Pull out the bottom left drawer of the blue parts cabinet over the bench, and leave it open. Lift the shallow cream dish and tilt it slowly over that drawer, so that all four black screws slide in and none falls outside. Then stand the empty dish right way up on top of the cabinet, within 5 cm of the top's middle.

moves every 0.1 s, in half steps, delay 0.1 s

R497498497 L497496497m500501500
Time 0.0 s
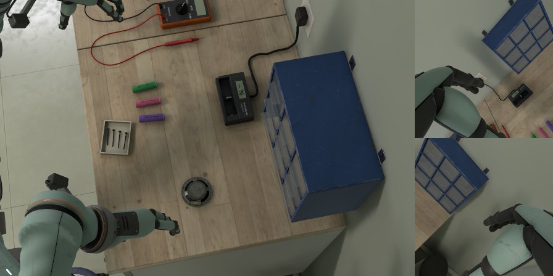C569 R479738297500600500598500519081t513490603i518589604m503589605e436736233 L455733390500600500402500482081t513510603i518411604m503411605e396752387

L511514491507508499500t500494501i500506501m500506500
L529544481518518500500t500489501i500511501m500512500
L543570477528528503500t500489501i500512501m500512500
L554584474535536502500t500488500i500511500m500512500
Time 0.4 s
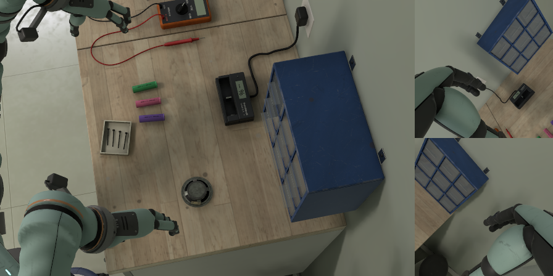C569 R478739297500600500598500519081t513490603i518589604m503589605e437736233 L458738388500600507401501488076t513505604i518417605m503416605e398756390

L558590470538540502500t500489500i500511500m500512500
L558590470541540502500t500488500i500511500m500512500
L558588470541542502500t500488500i500511500m500512500
L557586471540542501500t500497500i500501500m500501500
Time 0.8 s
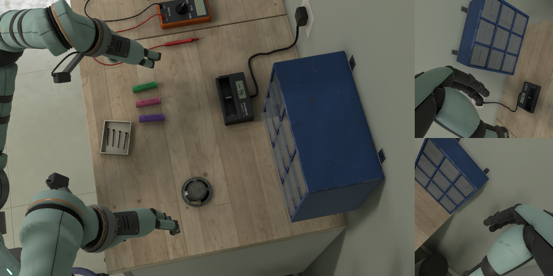C569 R479739297500600500598500519081t513490603i518589604m503589605e436736233 L473760383505592539402497521044t513489605i518433606m504433605e401767397

L555584475540542501500t500492499i500504499m500502499
L552582478541542502500t500498500i500503500m500503500
L552578478541542502500t500497500i500504500m500504500
L550574479541542502500t500496500i500504500m500502500
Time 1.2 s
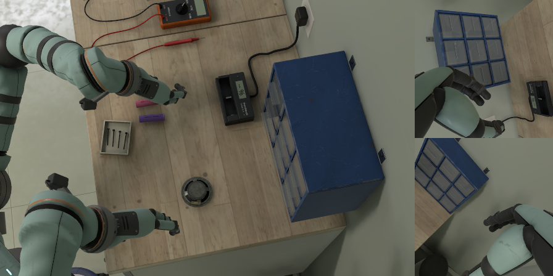C569 R479739297500600500598500519081t513490603i518589604m503589605e436736233 L486779379520576562413484548033t513483604i518438605m504438605e405774401

L547570482541542502500t500499500i500501500m500501500
L546566483541542502500
L543564485541542502500
L542560488541542502500
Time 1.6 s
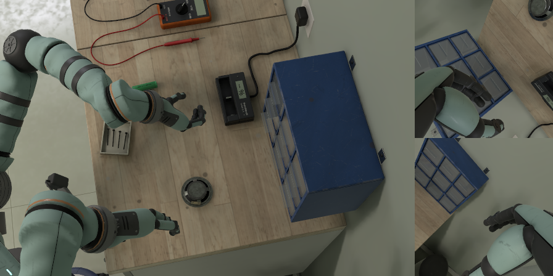C569 R479739297500600500598500519081t513490603i518589604m503589605e436736233 L496793376538557573430467563030t513481604i518440605m504439605e410781402

L541556490540542501500e518524500
L539552491540542501500
L538548492543542501500
L537546495543542501500
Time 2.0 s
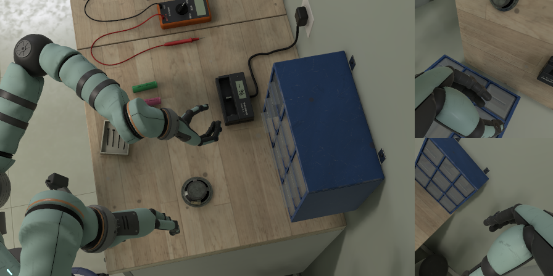C569 R479739297500600500598500519081t513490603i518589604m503589605e436736233 L508807374564532570455442568030t513482604i518440605m504439605e414787402

L534542497541540502500
L533536499541540502500
L533532499541542502500
L531530503543542501500
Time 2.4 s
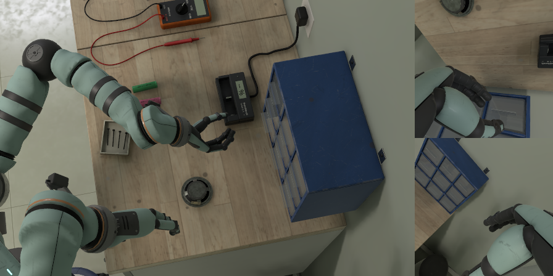C569 R479739297500600500598500519081t513490603i518589604m503589605e436736233 L517816374584513553477421556030t513482604i518440605m504439605e417793403

L529526504541540500500
L527520504538538502500
L521514503534534503500
L515508503527526501500
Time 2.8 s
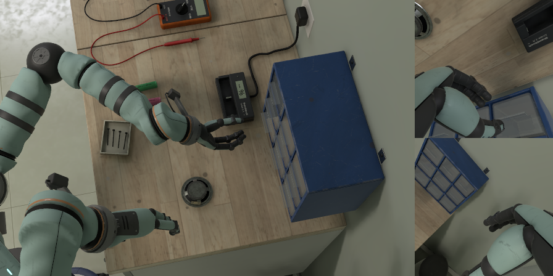C569 R479739297500600500598500519081t513490603i518589604m503589605e436736233 L524822374596502528492407535030t513482604i518440605m504439605e418797403

L510502502517516499500
hold
hold
L497496497500500500500
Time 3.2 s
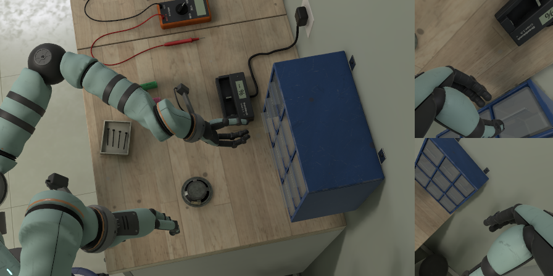C569 R479739297500600500598500519081t513490603i518589604m503589605e436736233 L527823375598500518495403525030t513482604i518440605m504439605e418798403

hold
L502498499t500497500i500504500m500503500
L517500504i500502500m500501500
L533500509t500492499i500506499m500503500
L539500509t500499500i500501500m500501500
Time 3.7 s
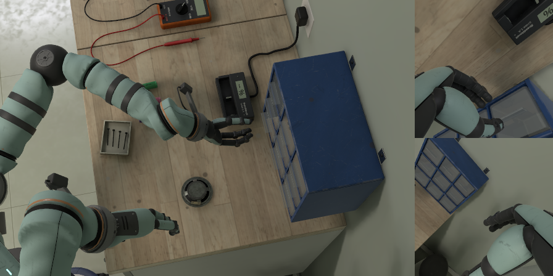C569 R478739297500600500598500519081t513490603i518589604m503589605e436736233 L530824376598500518495403526026t513480604i518442605m504441605e420798403

L535498507t500494499i500505499m500503500
L528496505t500502500i500499500m499500500
L520496502t500499500i500502500m500503500
L510496500500500500500t500498501i500503501m500505500
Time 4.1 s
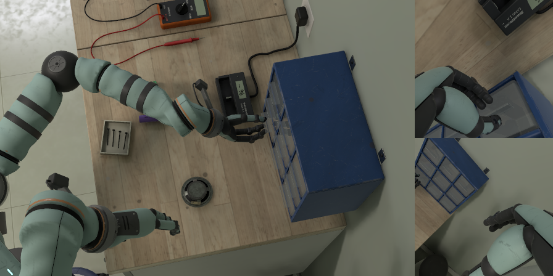C569 R479739297500600500598500519081t513490603i518589604m503589605e436736233 L537824378598500518495403526020t513476604i518445605m503443605e425800400

L503496497
Lt500496500i500505500m500505500
L499496498t500495500i500506500m500505500
Lt500495500i500506500m500505500
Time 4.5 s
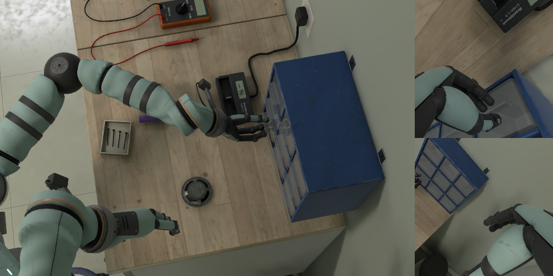C569 R479739297500600500598500519081t513490603i518589604m503589605e436736233 L539824378598500518496403526012t513473605i518449606m503449605e427800399

Lt500495500i500506500m500505500
Lt499500500i500506500m500505500
Lm500505500
Lt500495498i500503498m500501499
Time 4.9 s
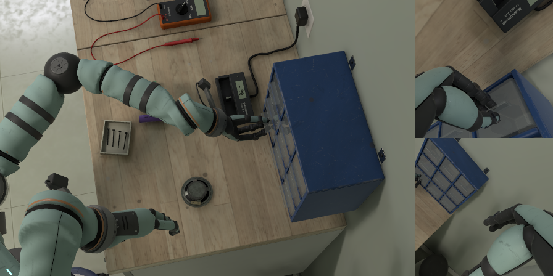C569 R479739297500600500598500519081t513490603i518589604m503589605e436736233 L538824378598500518495403526004t513471605i518456606m503454606e427800399

Lt501487496i499506497m500502498
L497492497t502482494i499508496m500503498
L496492495t502485495i499507497m500504498
Lt502489496i500506497
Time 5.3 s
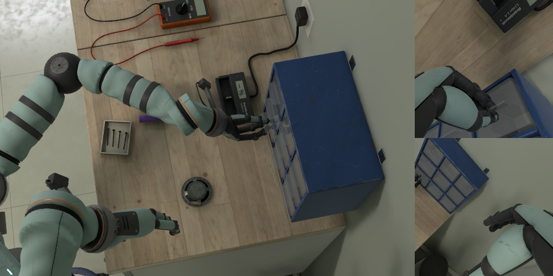C569 R479739297500600500598500519081t513490603i518589604m503589605e436736233 L539824378598500518496403526000t512468604i517458605m503454605e427800399

Lt502489496i500507497
Lt502488496
hold
L491494495t502485494i498509496m501506497
L475494492
L459494488
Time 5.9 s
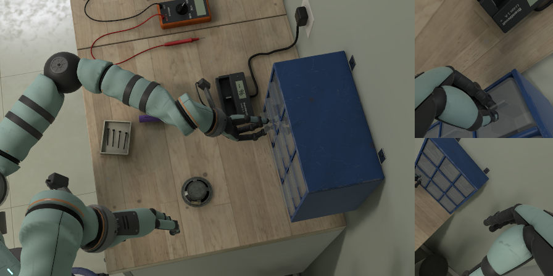C569 R479739297500600500598500519081t513490603i518589604m503589605e436736233 L538824378598500518496403526000t513468604i518458605m503454605e426800399

L446494485i500510496
L438496484
L433496482
L435496484
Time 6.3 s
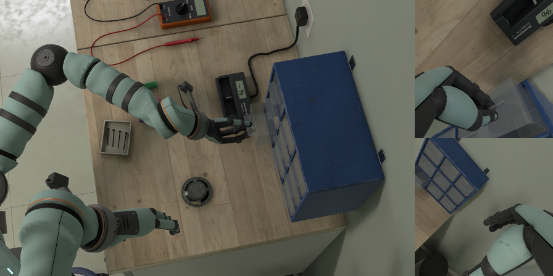C569 R479739297500600500598500519081t513490603i518589604m503589605e436736233 L527824376598500518495403526000t512467604i517458605m504454605e418798403

L440496485
L450496487
L460496489
L474496490
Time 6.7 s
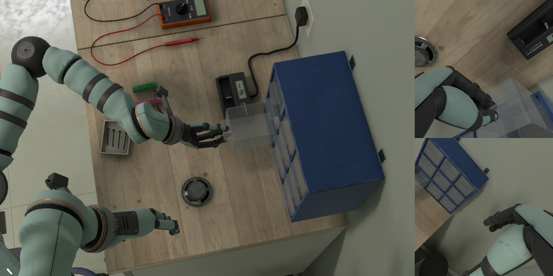C569 R479739297500600500598500519081t513490603i518589604m503589605e436736233 L514824373598500518495403526000t513467604i518458605m504454605e409796407

L488496495
hold
hold
L496496495t502489496i499508496m500505497
Lt501496499i500503499m500502499
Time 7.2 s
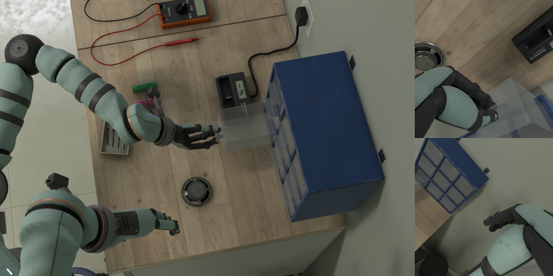C569 R479739297500600500598500519081t513490603i518589604m503589605e436736233 L511824373598500518495403526000t513467604i518458605m504454605e406795407

Lt500501500i500499500m500499500
Lt500501500i500498500
Lt500501500i500498500m500498500
L495496497t500502500i500498500m500498500
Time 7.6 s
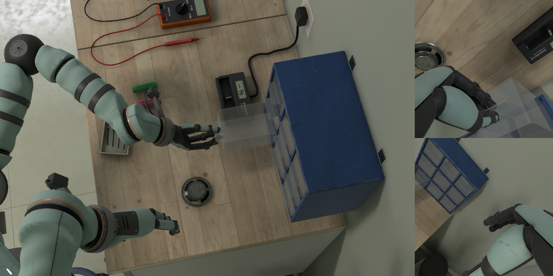C569 R479739297500600500598500519081t513490603i518589604m503589605e436736233 L510824372598500518495403526003t513469604i518456605m504452605e406795407

L474496493498496504500t500505500i500494500m500495500
L452494493495490509500t500502500i500495500m500498500
L447492492487478519500t500507500i500490500m500494500
L450492492480464527500t500511500i500487500m500490500
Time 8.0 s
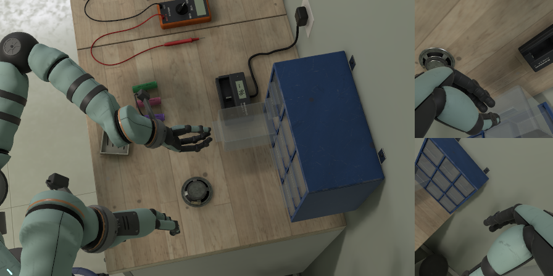C569 R479739297500600500598500518081t513490603i518589604m503589605e436736233 L505824372598504521498404527010t512473604i518452605m504449605e403793408

L454494494477458529500t500516500i500483500m500485500e521478488
L455496496477454529500t500518500i500482500m500482500
L452494498479452528500t500519500i500482500m500482500
L452494501479450525500t500519500i500482500m500482500
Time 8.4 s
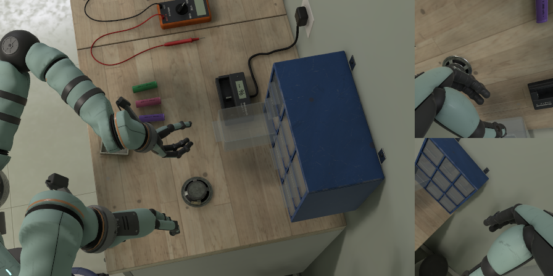C569 R479739297500600500598500519081t513490603i518589604m503589605e436736233 L492824372581531550506411546046t512490605i518431605m504431606e405789406

L451496504479448522500t500518498i500483499m500482499
L451498504480448519500
L453500506480448517500i500494499m500493500
L454500507479446512500
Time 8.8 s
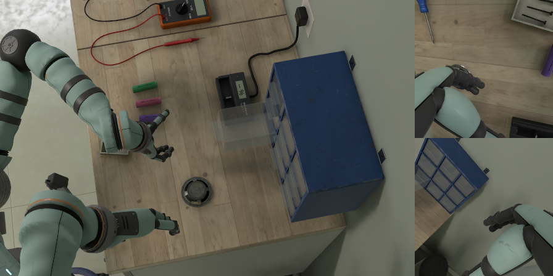C569 R479739297500600500598500519081t513490603i518589604m503589605e436736233 L481825374551551569499420560081t512509603i518412604m504412605e407785404

L454500510478446511500
L455502511477446506500
L458504512476446502500
L459504513474448500500
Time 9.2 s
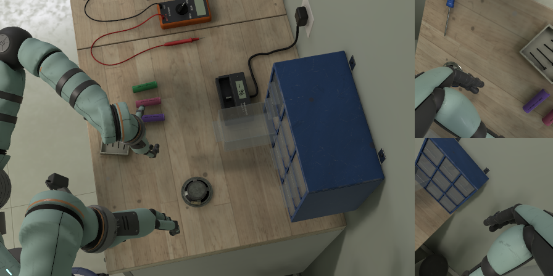C569 R479739297500600500598500519081t513490603i518589604m503589605e436736233 L471826376522565573480430568081t512511603i518411604m504410606e403784405

L462504514473450499500
L465506514472450497500
L466508515471452496500
L467508514468454493500
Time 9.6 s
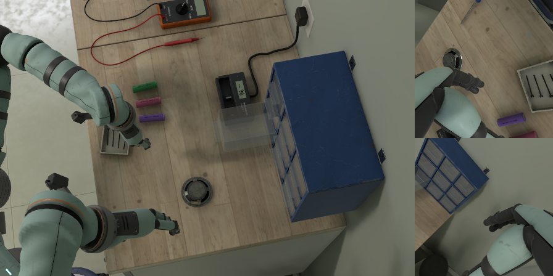C569 R479739297500600500598500519081t513490603i518589604m503589605e436736233 L461829380493581559448447567081t512511603i518411604m504410606e393784407

L470508514467454491500
L472508516465456493500
L473510515464458491500
L476512515463458489500
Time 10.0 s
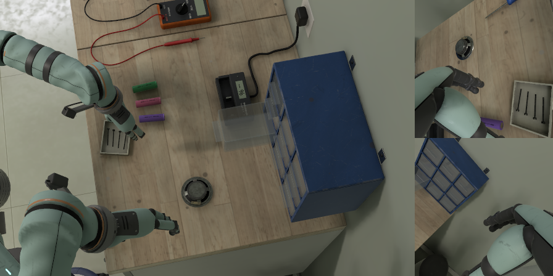C569 R479739297500600500598500519081t513490603i518589604m503589605e436736233 L454832383482594530424467556081t512511603i518411604m504410606e379785407

L477514514460460489500e441510489
L482514513458462490500
L485516513458462490500
L485518513457464492500
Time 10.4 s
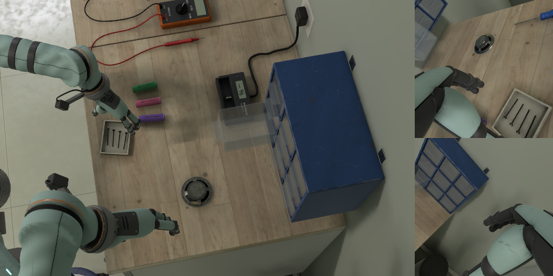C569 R479739297500600500598500518081t513490603i518589604m503589605e437736233 L450836385485599494407488536081t512511603i518411604m504410606e365786404

L488518510457466492500
L492518509460470492500
L494516508465476493500
L497512505472480495500
